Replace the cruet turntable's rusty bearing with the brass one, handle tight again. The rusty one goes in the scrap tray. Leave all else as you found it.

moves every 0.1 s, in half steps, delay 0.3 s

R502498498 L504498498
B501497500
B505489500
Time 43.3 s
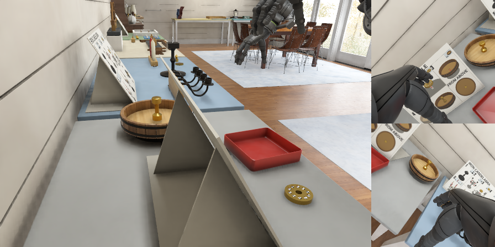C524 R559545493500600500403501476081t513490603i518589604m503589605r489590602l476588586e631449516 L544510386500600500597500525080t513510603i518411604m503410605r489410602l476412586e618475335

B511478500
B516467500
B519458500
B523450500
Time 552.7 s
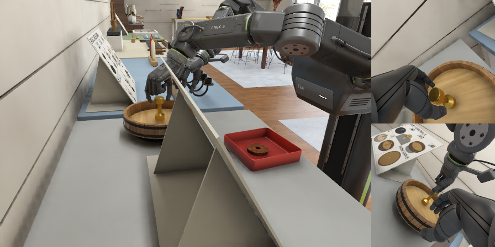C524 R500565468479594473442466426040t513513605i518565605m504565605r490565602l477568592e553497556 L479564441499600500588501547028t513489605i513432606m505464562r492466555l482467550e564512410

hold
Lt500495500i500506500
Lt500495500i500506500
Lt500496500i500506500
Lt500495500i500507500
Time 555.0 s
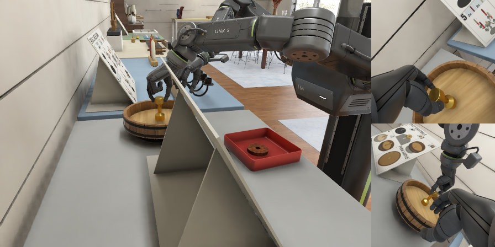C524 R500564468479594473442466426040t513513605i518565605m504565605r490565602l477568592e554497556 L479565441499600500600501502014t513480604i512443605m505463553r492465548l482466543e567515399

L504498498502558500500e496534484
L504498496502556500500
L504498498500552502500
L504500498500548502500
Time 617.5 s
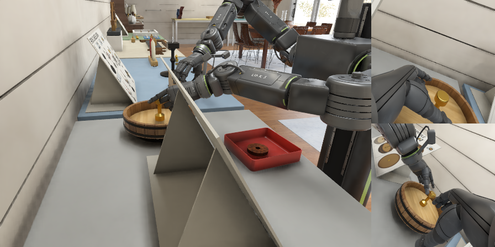C524 R502560470479594473442466426081t513491604i518588604m504589606r490589602l477585587e559492556 L485561436440549563573500569059t512510603i513413604m505463562r492466556l482467550e580540369

R520468520 L544466480496504496500e534472474
R520468524 L548468482494506496500
R522468526 L552468484494508496500
R520468528e538480514 L554468484494508494500
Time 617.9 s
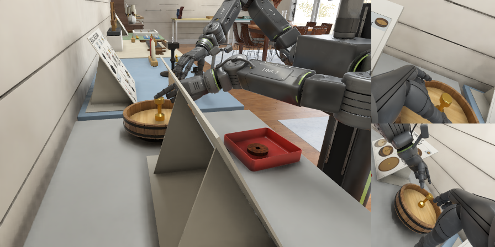C524 R504555473479594473442466426081t513489603i518589604m504590606r490590602l476588586e564487557 L491556432442551564574501567060t512510603i513413604m505463562r492466556l482467550e586537365

R520468526e520514548 L556466486492510494500
R522470526e506540572 L558468490490512492500
R526474530e504552576 L558472494490514492500
R528476530 L558472498488514492500
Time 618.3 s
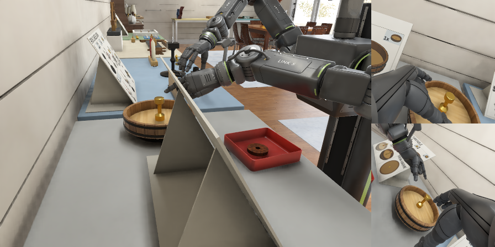C524 R507550476478594473442466426081t513489603i518589604m504590606r490590602l476588586e570484560 L498551430445554564576501565060t512510603i513413604m505463562r492466556l482467550e592532361

R526476528 L558474500488514492500
R524478526 L556476502488514492500e532472490
R522480526 L552478502488514492500
R520482524 L550478504488514492500
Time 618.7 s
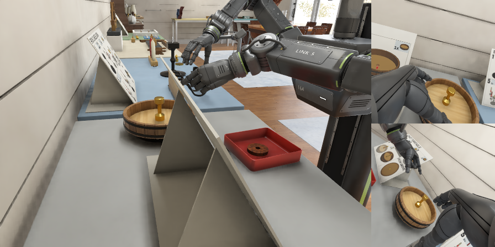C524 R511545481479594473442466426081t513489603i518589604m504590606r490590602l476588586e573491571 L509546429453561564581502558060t512510603i513413604m505463562r492466556l482467550e599528357

R518484524 L548478506490514492500
R516486520 L544482508490512492500
R514488518 L536486506492510492500
R510492512 L524490504
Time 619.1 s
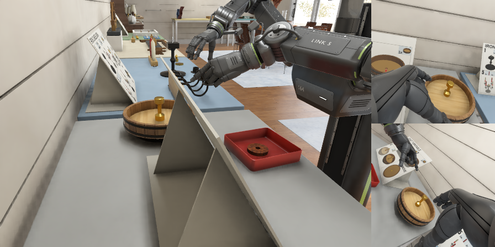C524 R514543485479594473442466426081t513489603i518589604m504590606r490590602l476588586e576495577 L517544429459566563585502553060t512510603i513413604m505463562r492466556l482467550e604525356

R506494506
L506498502
hold
hold
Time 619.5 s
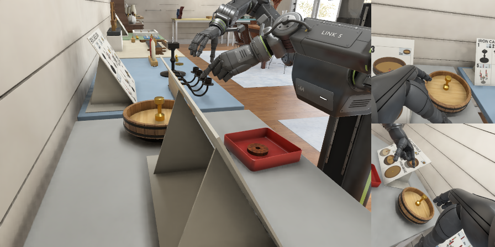C524 R516541488479594473442466426081t513489603i518589604m504590606r490590602l476588586e577497580 L522542430465570562588501548060t512510603i513413604m505463562r492466556l482467550e606523355

hold
hold
hold
hold
